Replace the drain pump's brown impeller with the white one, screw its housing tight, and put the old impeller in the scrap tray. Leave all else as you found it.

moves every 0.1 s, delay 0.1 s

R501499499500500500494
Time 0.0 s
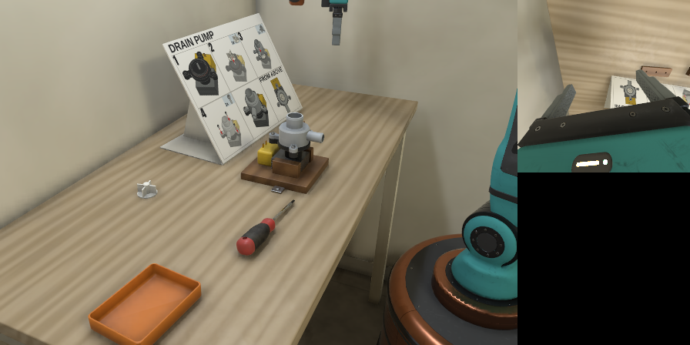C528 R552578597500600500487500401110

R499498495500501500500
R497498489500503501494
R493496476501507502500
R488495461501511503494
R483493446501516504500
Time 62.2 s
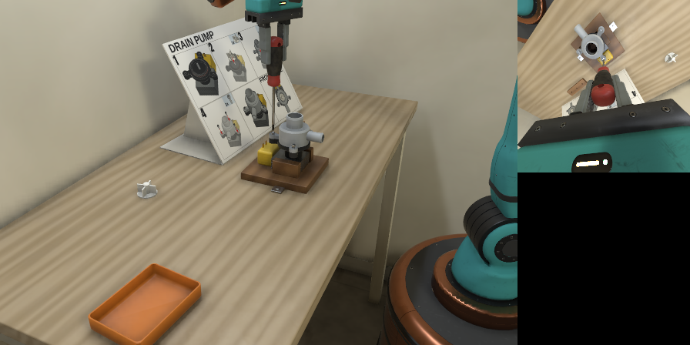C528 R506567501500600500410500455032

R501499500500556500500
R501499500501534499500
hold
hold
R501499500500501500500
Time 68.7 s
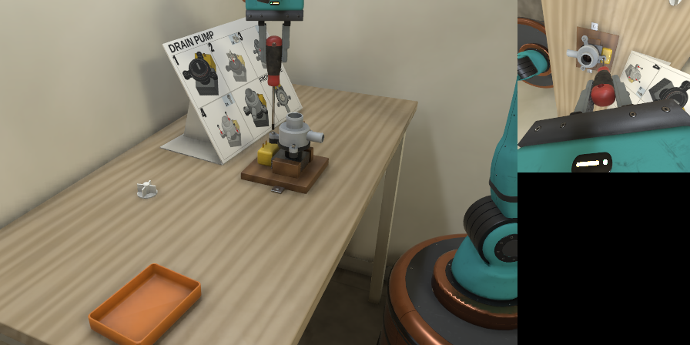C528 R506567501500600500400500503032

R501498500500501500500
hold
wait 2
R501499500500522500500
R501499500500545500500
R501500500500564500500
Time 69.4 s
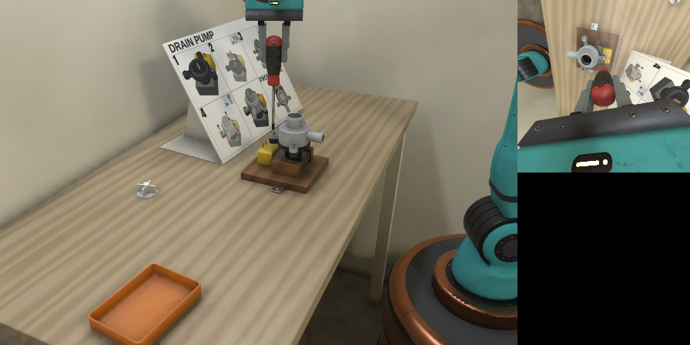C528 R506567501500600500401500514032

R501500500500571500500
R501503500500559499500
R501507500500538499500
R501507500500503499500
R501505500500470500500
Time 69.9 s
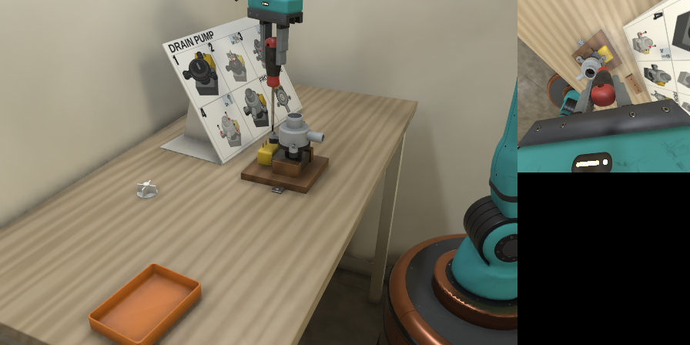C528 R506568501500600500438500579032

R501503500500445500500
R501502500500432500500
R501502500500427500500
R501502500500425500500
R502502500500425500500
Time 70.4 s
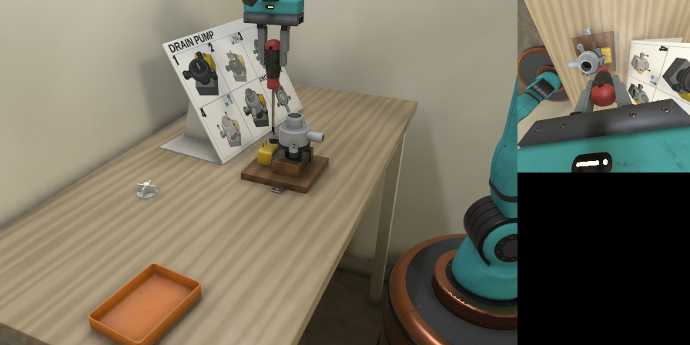C528 R506569501500600499401501516032

R502502500500424500500
R502502501500424500500
R501502501500424500500
R501502501500425500500
R501502501500425500500
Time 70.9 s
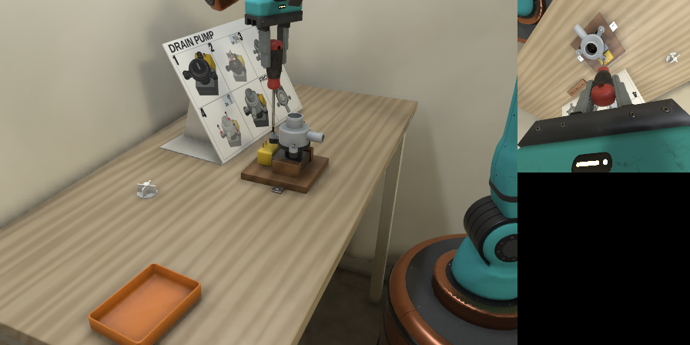C528 R506569501500600500435500424032

R501502501500425500500
R501502501500425500500
R501502501500425500500
R501502501500425500500
R501502500500424500500
